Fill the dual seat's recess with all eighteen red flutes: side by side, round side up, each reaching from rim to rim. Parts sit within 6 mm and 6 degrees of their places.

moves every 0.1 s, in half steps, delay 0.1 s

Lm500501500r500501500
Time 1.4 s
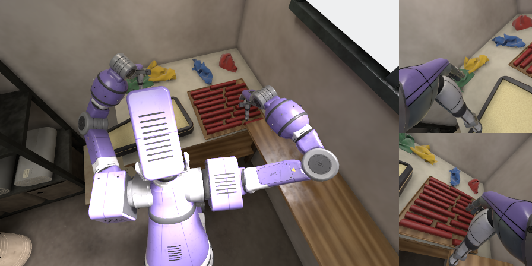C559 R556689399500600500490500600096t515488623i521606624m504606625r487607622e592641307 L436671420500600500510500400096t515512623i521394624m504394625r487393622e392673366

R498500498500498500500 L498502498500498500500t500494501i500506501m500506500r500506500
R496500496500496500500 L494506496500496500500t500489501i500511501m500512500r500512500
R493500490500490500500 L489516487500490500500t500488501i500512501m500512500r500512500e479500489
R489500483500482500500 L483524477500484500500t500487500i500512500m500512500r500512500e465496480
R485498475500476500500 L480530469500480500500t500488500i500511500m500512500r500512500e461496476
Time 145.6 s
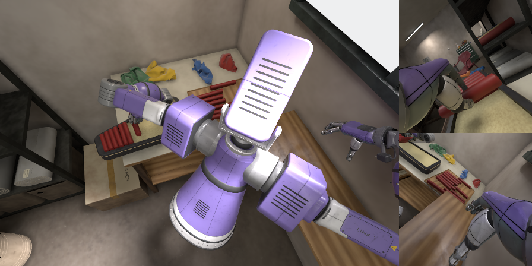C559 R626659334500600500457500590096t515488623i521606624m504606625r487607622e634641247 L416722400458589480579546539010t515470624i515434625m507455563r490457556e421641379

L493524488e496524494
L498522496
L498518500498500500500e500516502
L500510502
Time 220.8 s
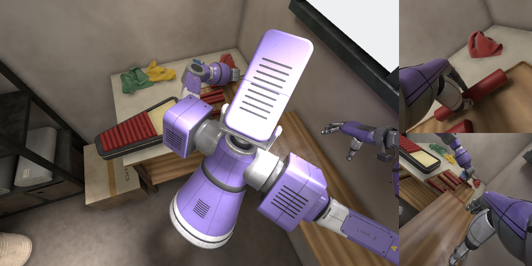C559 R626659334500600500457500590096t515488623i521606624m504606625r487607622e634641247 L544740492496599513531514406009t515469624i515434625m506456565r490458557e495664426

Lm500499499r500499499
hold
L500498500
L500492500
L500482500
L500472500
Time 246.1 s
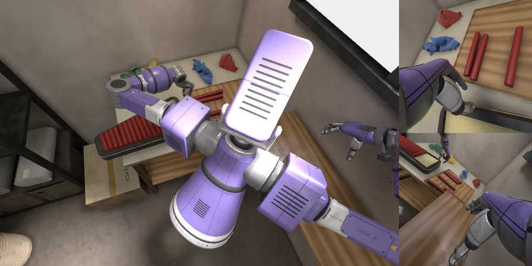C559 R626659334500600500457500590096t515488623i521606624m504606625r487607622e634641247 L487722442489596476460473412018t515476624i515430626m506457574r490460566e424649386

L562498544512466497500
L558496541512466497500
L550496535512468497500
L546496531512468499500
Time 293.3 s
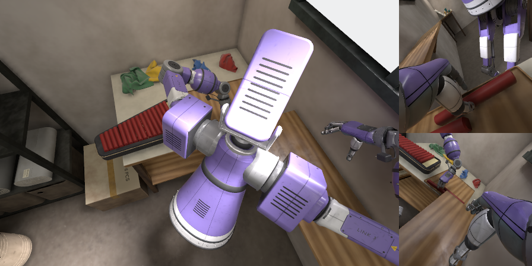C559 R626659334500600500457500590096t515488623i521606624m504606625r487607622e634641247 L540740406502600494462507592018t515476624i515430625m507457574r490460566e470658423

L502514500
L502516500e510502503
L502516500
L502516500
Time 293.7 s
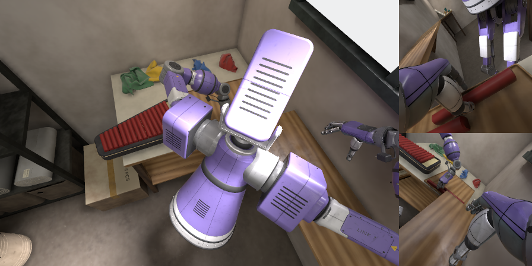C559 R626659334500600500457500590096t515488623i521606624m504606625r487607622e634641247 L540743406502600493462507592018t515476624i515430625m507457574r490460566e472659423

L500516500
L500512500502500498500
hold
hold
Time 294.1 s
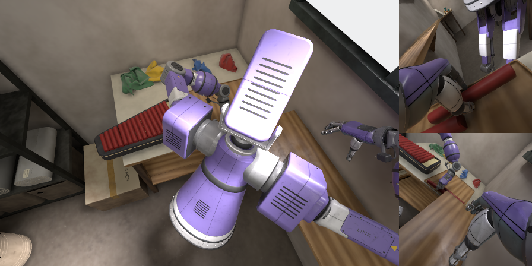C559 R626659334500600500457500590096t515488623i521606624m504606625r487607622e634641247 L540746406503600494462507592018t515476624i515430625m507457574r490460566e472660423

hold
Lt500495500i500504500
hold
Lt500495500i500505500
Lt500496500i500505500
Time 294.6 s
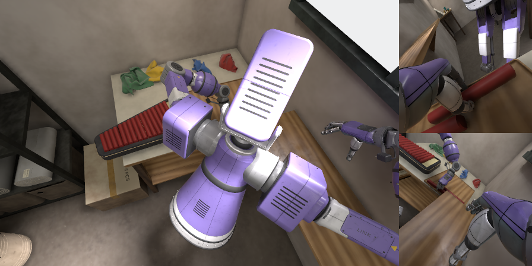C559 R626659334500600500457500590096t515488623i521606624m504606625r487607622e634641247 L540746406503600494462506592013t515473624i515433625m507457574r490460566e472660423

Lt500498500i500502500
Lt501494498i501506498m500500499r500500499
Lt501492497i501508497m500500497r500500497
hold
Lt501491498i501508498m500500497r500500497
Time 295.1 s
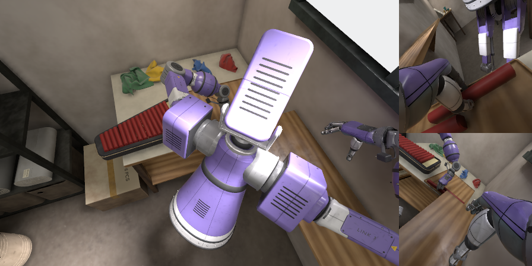C559 R626659334500600500457500590096t515488623i521606624m504606625r487607622e634641247 L540746406503600494462506592010t515471624i515435625m507456572r490460564e472660423

Lm500500497r500500497
Lm500500497
Lt500491498m500500497r500500497
hold
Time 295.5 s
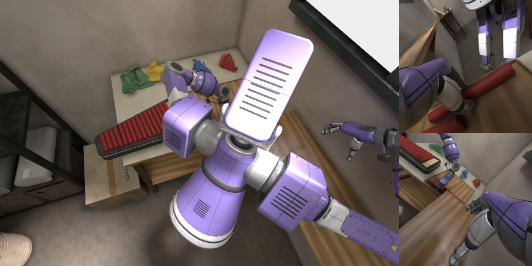C559 R626659334500600500457500590096t515488623i521606624m504606625r487607622e634641247 L540746406503600494462506592010t515471624i515435625m507456568r490460561e472660423

L500496500i501509498m500500497r500499497
L500486502
L500476502m500500497r500499498
L500466500
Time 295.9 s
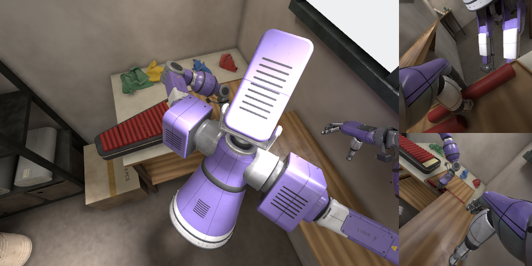C559 R626659334500600500457500590096t515488623i521606624m504606625r487607622e634641247 L540745406503600494462506592010t515471624i515435625m507456566r490459557e472660423

L502456498
L502448500m500499499r500498499
L500444500e486472499
L498444500
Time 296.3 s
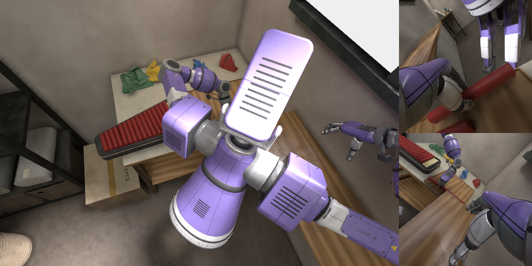C559 R626659334500600500457500590096t515488623i521606624m504606625r487607622e634641247 L540736406503600495462506592010t515471624i515435625m507456564r490458556e469656423

L496444502
L494448506
L487460509500492502500
L483474517504478504500
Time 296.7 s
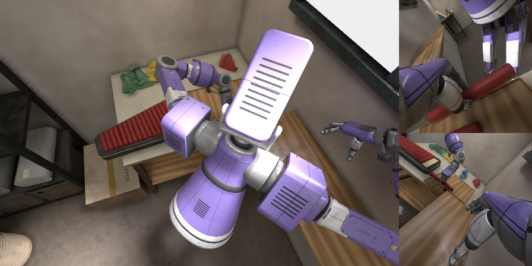C559 R626659334500600500457500590096t515488623i521606624m504606625r487607622e634641247 L540724406503600494462506592011t515471624i515435625m507455563r490457556e465651422

L477486521506468504500
L471492524508466504500
L466498526508466504500
L462502528508466506500
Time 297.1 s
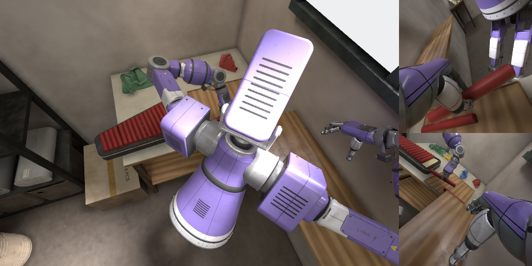C559 R626659334500600500457500590096t515488623i521606624m504606625r487607622e634641247 L535721411501600499445502584011t515471624i515435625m507455563r490457556e457649418

L460502528508466506500
L458498528506466506500
L458498528506466506500
L457498526506466508500
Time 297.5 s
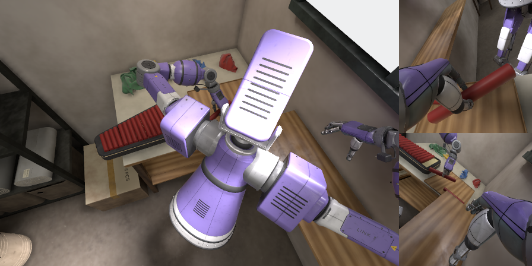C559 R626659334500600500457500590096t515488623i521606624m504606625r487607622e634641247 L527721417496600503426495568011t515471624i515435625m507455563r490457556e447649412

L457500524506466508500
L455502524506466508500
L451502523506464508500
L451498521504464508500
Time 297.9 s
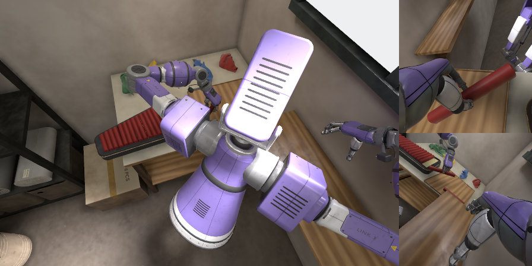C559 R626659334500600500457500590096t515488623i521606624m504606625r487607622e634641247 L516721423489599506411487544011t515471624i515435625m507455563r490457556e436649403

L451496517504466508500
L447498515503466510500
L445500513501466510500e468508458
Re500498500 L443500513501466510500
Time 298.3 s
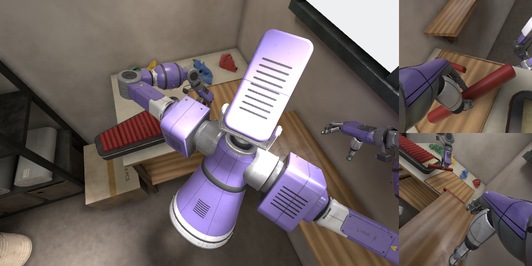C559 R626659334500600500457500590096t515488623i521606624m504606625r487607622e634641247 L506720426482598505404482523011t515471624i515435625m507455563r490457556e431649397

Re498494496 L443500511501466510500e472510458
L441500511501466510500
L441504509499466510500
L442502507500466508500
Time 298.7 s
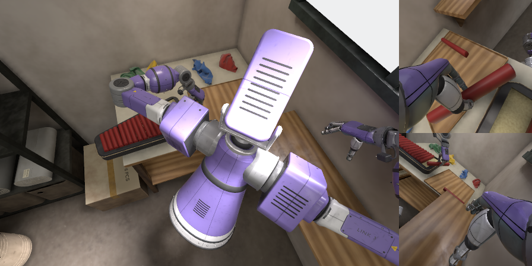C559 R626659334500600500457500590096t515488623i521606624m504606625r487607622e634641247 L494721428475597500403475499011t515471624i515435625m507455563r490457556e425651388

L440504503499466510500
L436502498497466510500
L440502495497466510500e482506457
L444504493497466510500
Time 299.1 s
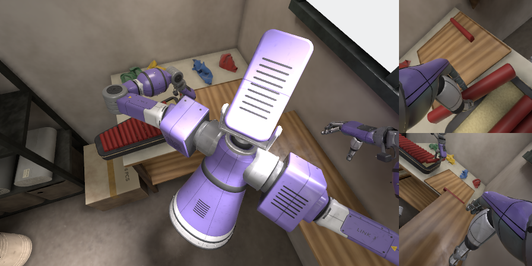C559 R626659334500600500457500590096t515488623i521606624m504606625r487607622e634641247 L479721428469595491409468473011t515471624i515435625m507455563r490457556e420652377

L454512493498470508500
L466520496498480506500
L480526499
L490528499
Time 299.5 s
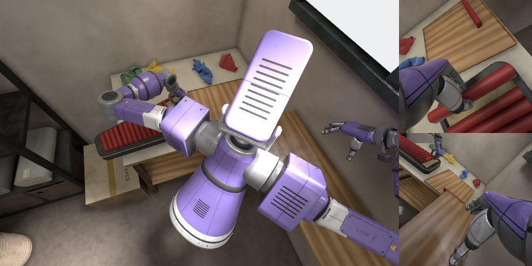C559 R626659334500600500457500590096t515488623i521606624m504606625r487607622e635641247 L471723427467593484417463458011t515471624i515435625m507455563r490457556e419652373

L496526500500500500500
L498520500
L498512500
hold
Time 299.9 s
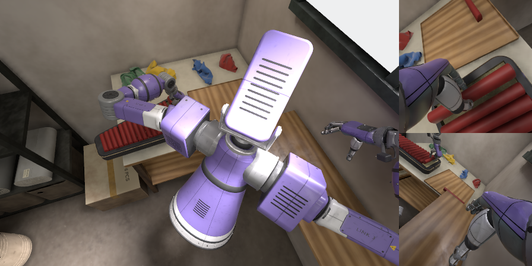C559 R626659334500600500457500590096t515488623i521606624m504606625r487607622e635641247 L470729427467593483418463457011t515471624i515435625m507455563r490457556e419652374

hold
hold
L502502500
L502504500
L500508500502498498500e500508498
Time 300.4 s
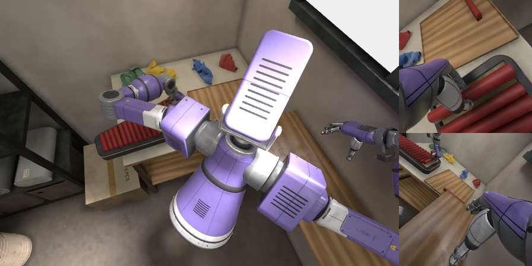C559 R626659334500600500457500590096t515488623i521606624m504606625r487607622e635641247 L470729427467593483417463457011t515471624i515435625m507455563r490457556e419652374

L498512500
L498514500
L500514500
L502508500
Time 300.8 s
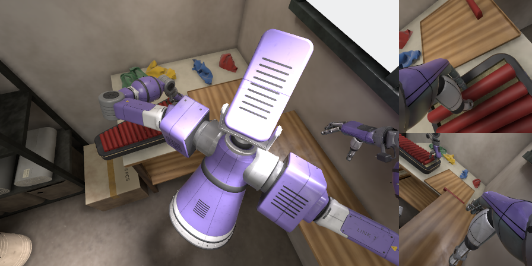C559 R626659334500600500457500590096t515488623i521606624m504606625r487607622e634640247 L469732427468593484418464456011t515471624i515435625m507455563r490457556e419652374

L500506498502498498500
hold
L500500498500500500500
hold
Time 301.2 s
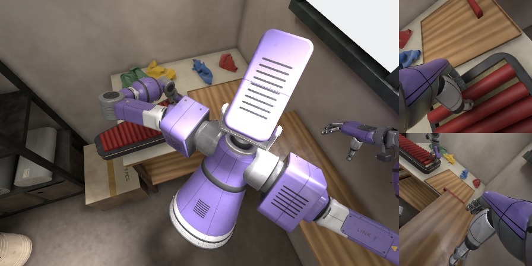C559 R626659334500600500457500590096t515488623i521606624m504606625r487607622e634640247 L469733426469594484418465455011t515471624i515435625m507455563r490457556e419652373

hold
L500498500t501494499i501507499
L498496498t500498500i500502500
L498494498t500501500i500499500
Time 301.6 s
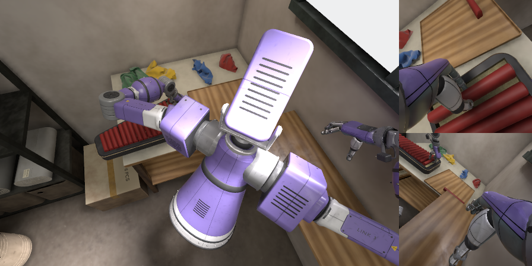C559 R626659334500600500457500590096t515488623i521606624m504606625r487607622e634640247 L470733426468594484418465456011t515471624i515435626m507455563r490457556e419652373

L498494500t500501500
Lt500502500i500498500
L500498500t500502500i500498500
Lt500503500i500497500m500500501r500501501
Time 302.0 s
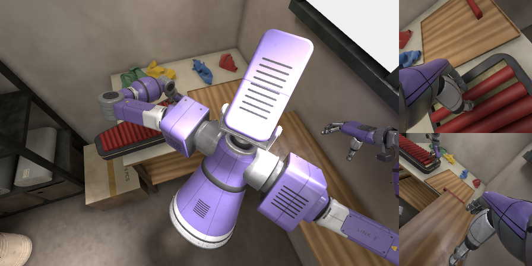C559 R626659334500600500457500590096t515488623i521606624m504606625r487607622e634640247 L469732426468594484418465456014t514473624i515433626m507455563r490457556e419652373

Lm500501505r500502505
Lm500502507r500501505
L498498500m500501507r500501505
Lm500500503r500501505
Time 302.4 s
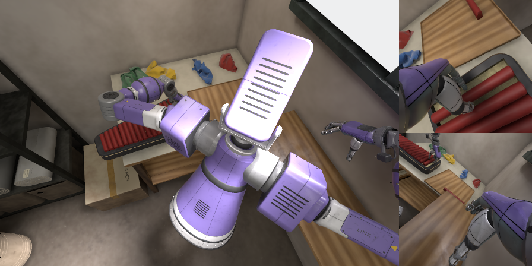C559 R626659334500600500457500590096t515488623i521606624m504606625r487607622e634640247 L469732426468594484418465456017t514475624i515430626m507457569r490458560e419652373

L496498500m499500502r500501505
L494496498t501501500m499500502
L492498496
L492500496m500500502
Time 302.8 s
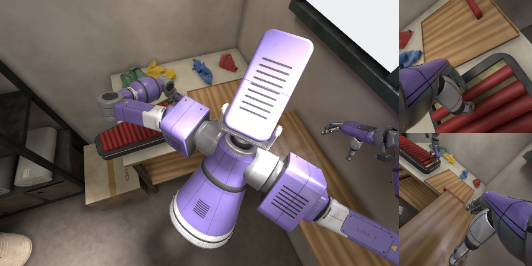C559 R626659334500600500457500590096t515488623i521606624m504606625r487607622e634640247 L468731426468594484418465456017t515476624i515430626m506457572r490459566e418652372

L492500496m500499502
L492500498
L494500498
L496500498
